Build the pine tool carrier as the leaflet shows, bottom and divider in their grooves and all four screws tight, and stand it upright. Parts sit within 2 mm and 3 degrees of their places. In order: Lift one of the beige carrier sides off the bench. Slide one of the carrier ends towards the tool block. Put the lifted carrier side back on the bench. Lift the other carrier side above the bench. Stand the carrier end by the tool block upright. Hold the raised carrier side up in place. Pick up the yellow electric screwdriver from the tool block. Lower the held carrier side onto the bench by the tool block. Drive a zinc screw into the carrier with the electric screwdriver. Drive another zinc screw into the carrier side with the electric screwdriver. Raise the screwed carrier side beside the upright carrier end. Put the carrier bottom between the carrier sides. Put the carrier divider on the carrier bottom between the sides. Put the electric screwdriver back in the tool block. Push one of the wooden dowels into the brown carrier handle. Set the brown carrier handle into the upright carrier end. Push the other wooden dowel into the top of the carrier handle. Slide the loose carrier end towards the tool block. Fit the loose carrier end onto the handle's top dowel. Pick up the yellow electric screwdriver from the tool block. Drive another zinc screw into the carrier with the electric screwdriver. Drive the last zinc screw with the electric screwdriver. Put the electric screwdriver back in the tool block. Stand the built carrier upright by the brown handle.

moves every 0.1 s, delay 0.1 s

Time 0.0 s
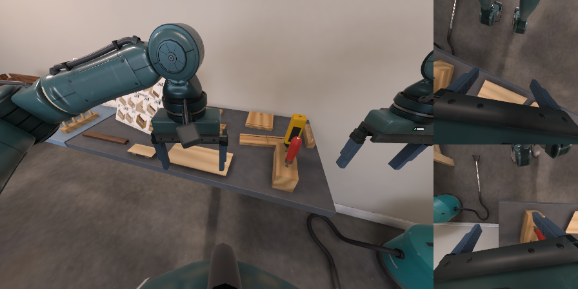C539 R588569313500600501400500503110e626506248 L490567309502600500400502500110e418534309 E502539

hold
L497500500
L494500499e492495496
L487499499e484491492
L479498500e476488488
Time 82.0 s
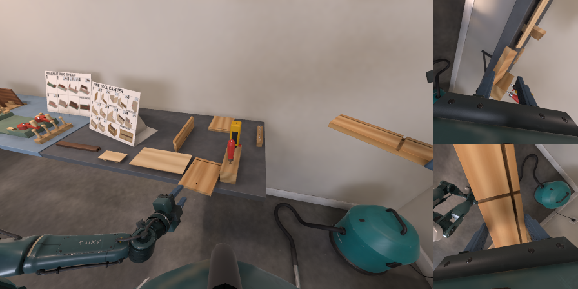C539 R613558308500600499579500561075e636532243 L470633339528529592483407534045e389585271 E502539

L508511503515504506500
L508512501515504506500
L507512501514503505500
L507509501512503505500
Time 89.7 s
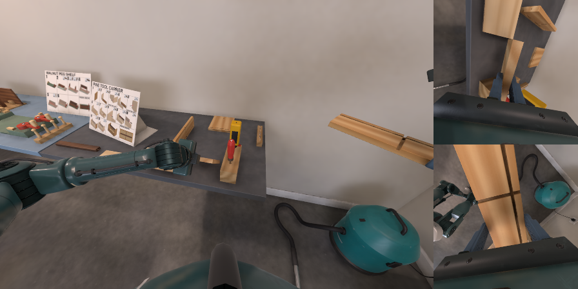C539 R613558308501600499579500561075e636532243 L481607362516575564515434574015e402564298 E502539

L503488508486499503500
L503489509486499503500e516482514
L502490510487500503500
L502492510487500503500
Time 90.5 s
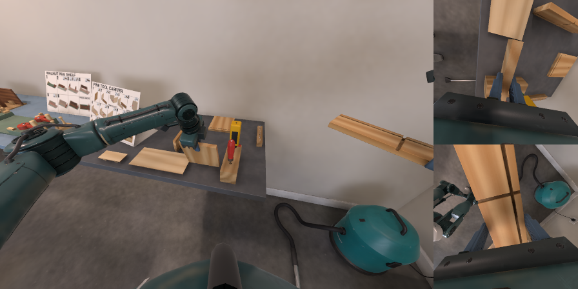C539 R613558308501600499579500561075e636532242 L483601370507596527520472594015e420553310 E502539

L504496511487500503500
L504498510488500503500
L504499509489500503500
L503503507491500502500
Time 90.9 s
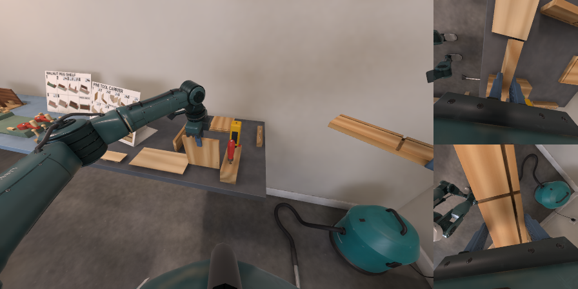C539 R613558308501600499579500561075e636532242 L485600374503600508520492598015e433550313 E502539

L502505506493500502500
L501507504496500501500
L501507502498500501500
L501506501
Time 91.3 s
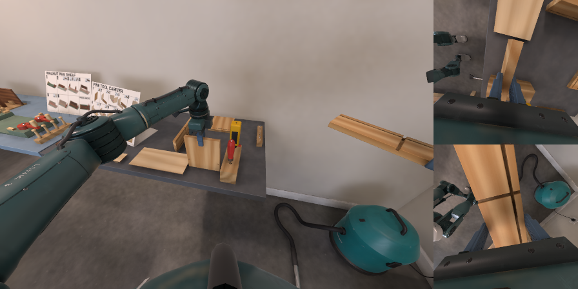C539 R613558308500600499579500561075e636532242 L486603375501600500521500598015e441550314 E502539

L501504501499499500500
hold
L500500500499500500500
hold
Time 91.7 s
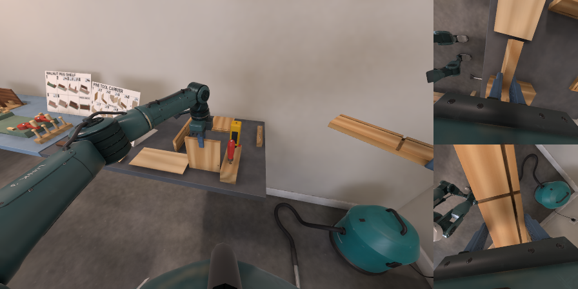C539 R613558308500600499579500561075e636532242 L486605376501600499520501598015e443551314 E502539

hold
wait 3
L500501500
L500502500
L500502500500501501500
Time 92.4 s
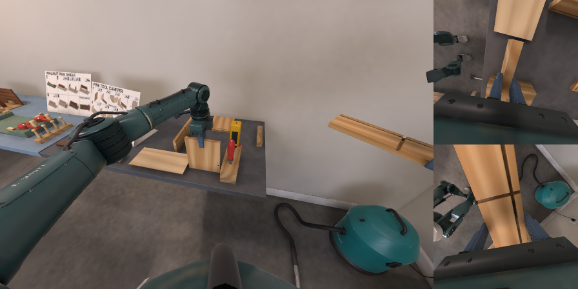C539 R613558308500600499579500561075e636532242 L486605376501600498520501598015e443551314 E502539

L499502500
L500502500
L500502500
L500502499
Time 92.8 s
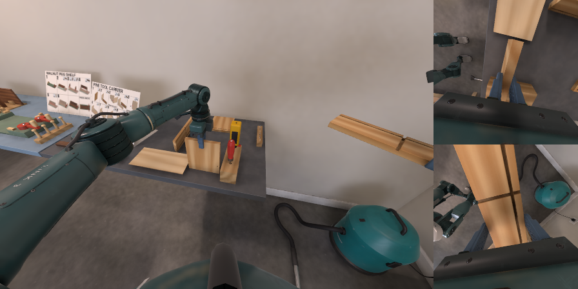C539 R613558308500600499579500561075e636532242 L486606376500600498521502598015e444551314 E502539

hold
L499501500
L499501500
hold
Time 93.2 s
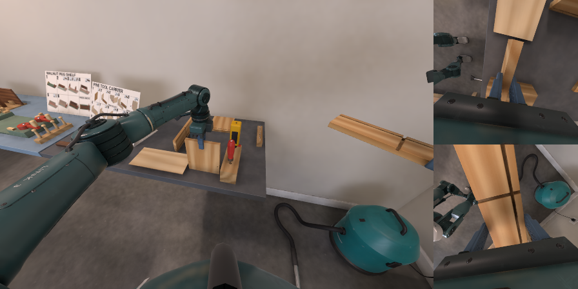C539 R613558308500600499579500561075e636532243 L486607376500600499521501598015e443552314 E502539

L499502500
hold
hold
hold
L500500500
hold
hold
hold
L500499500
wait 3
L500500500500500500530
hold
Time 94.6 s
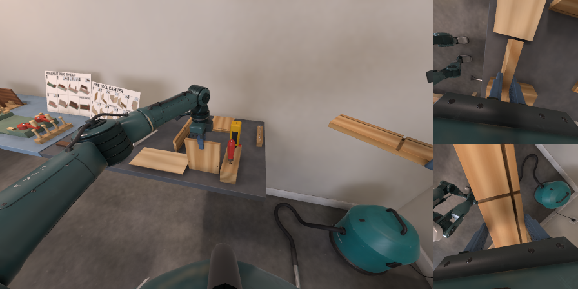C539 R613558308500600499579500561075e636532242 L486607376500600498521502598016e444552314 E502539

hold
hold
hold
hold
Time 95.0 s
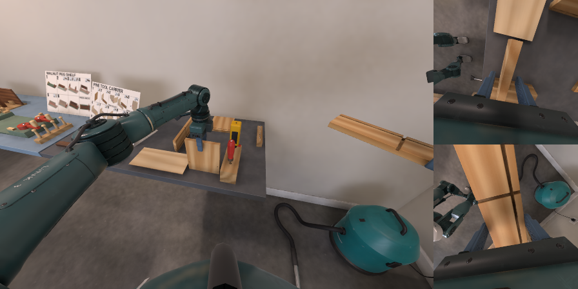C539 R613558308500600499579500561075e636532243 L486607376500600498521502598045e444552314 E502539

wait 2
R498499500
R496500501500501501500 L499498500
R493500502 L500494500
R490500503500502501500 L500488500
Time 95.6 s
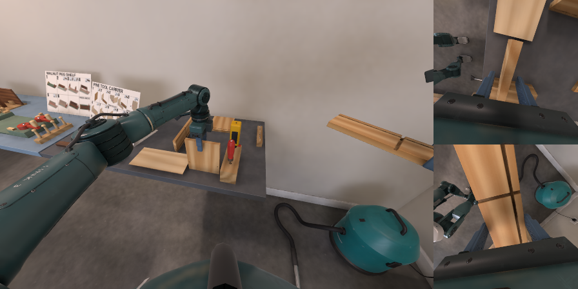C539 R611558309500600499580501560075e635532243 L486606376500600498521502598045e444551314 E502539

R487500503500503502500 L500483500
R484500504500504502500 L499480500
R481500504500504503500 L500478500500499500500
R478501505500505503500 L500479498500498500500
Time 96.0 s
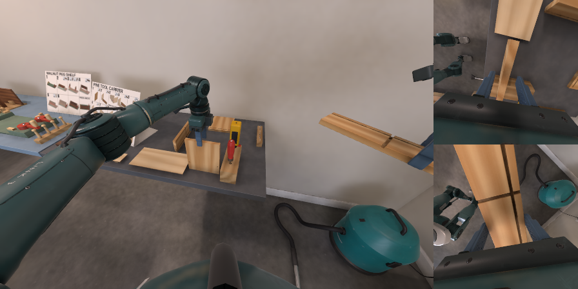C539 R605558310497600499583503556075e635530246 L486598376500600498520502598045e443547315 E502539

R475502505499506504500 L499480497499496499500
R473502506500506504500 L497481495498494498500
R472501507500506504500 L496483494498490497500
R472500507500506504500 L495485492497487496500
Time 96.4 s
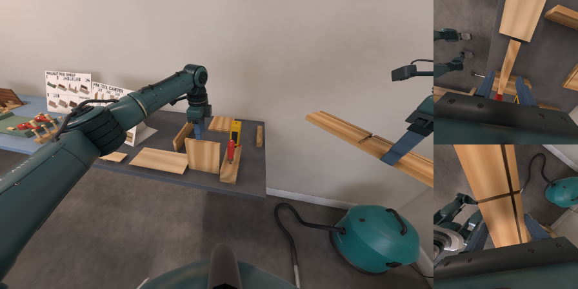C539 R593559313492600498587508548075e633527250 L485589374503600497511503599045e441544315 E502539

R472501507500506504500e494488511 L494486491496486495500
R472502507499506504500 L495486489496485495500
R473502506499506504500 L495485489496484495500
R473501506500506504500 L495486490496484495500e483497498
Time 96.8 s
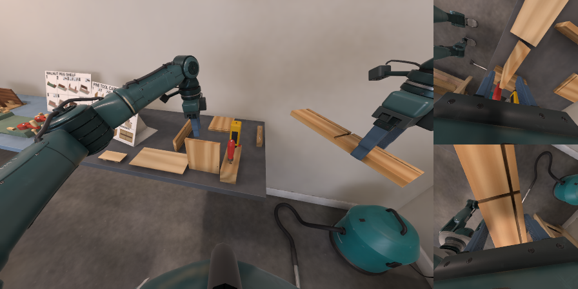C539 R581560316486599497591514540075e631522255 L483583369511599493489508599045e434544314 E502539

R473501506500506504500 L495486491496484496500
R472502507500506504500 L495486491496484496500
R472502507500506505500 L495487491496484495500
R473501507500506505500 L495487490496484495500
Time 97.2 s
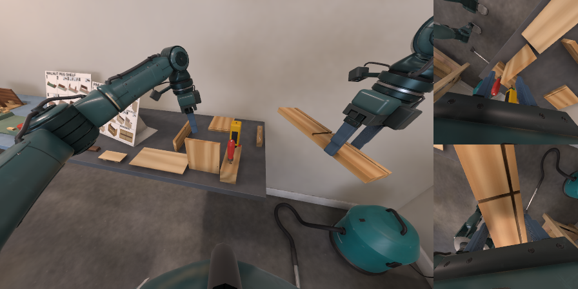C539 R569561318480598499593519531075e628519261 L481577365520598491466515593045e427543313 E502539

R473501506499506505500 L496486489496484495500
R472502506499506505500 L498486489496485495500
R472503505499506506500e492493511 L501488488495485494500
R472503504499505507500 L504489487494486494500
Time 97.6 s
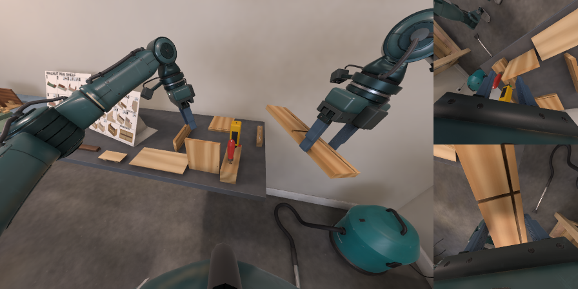C539 R557563321473596499594527522075e624517267 L480571360530595491447524582045e421545311 E502539

R472503504499504507500 L506491486493486493500
R472504503499504507500 L509493484492487493500
R472504504499504508500 L510494484492487493500
R472504503499504509500 L511494484492487493500
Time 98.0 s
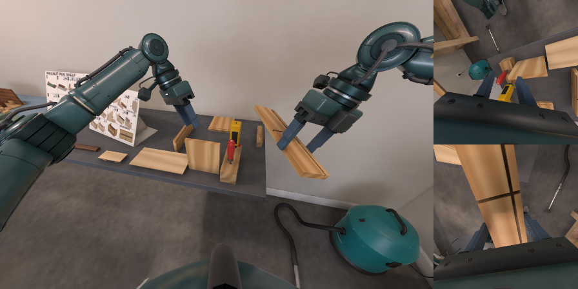C539 R545564322463593499592537516075e621516271 L484568353541590488435538566045e417547309 E502539

R472505503498504509500 L511494484492487492500
R472505503498504509500 L511493484492487492500e489506495
R472505502499504508500e493499509 L510493485492487493500
R472505501499504508500 L511492485492486493500
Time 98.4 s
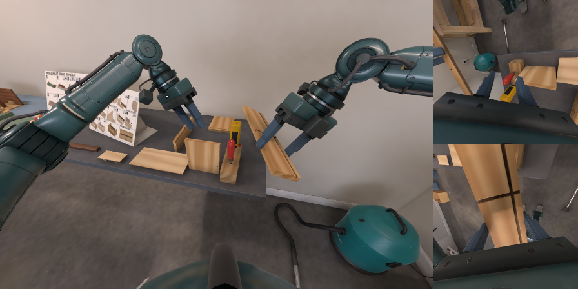C539 R533567323451587498587549509075e618517276 L489565347553584488429552547045e412550307 E502539

R472504502499504509500 L511493485492486492500
R473504503498504509500 L510494485492487492500
R473504503499504508500 L510494485493487493500
R474503502499504507500 L510493485493487493500
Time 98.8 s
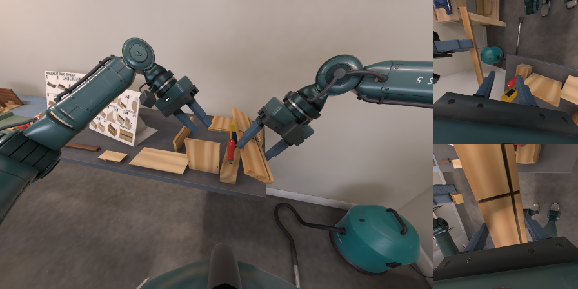C539 R521569324441581500581559503075e615518281 L494562340564576491428564526045e408554304 E502539

R478502501499503506500 L509493485492487493500
R482501502499502506500 L509494486492488493500
R487501502500502505500 L508494489494490494500
R490501501500502503500 L507496491495492495500
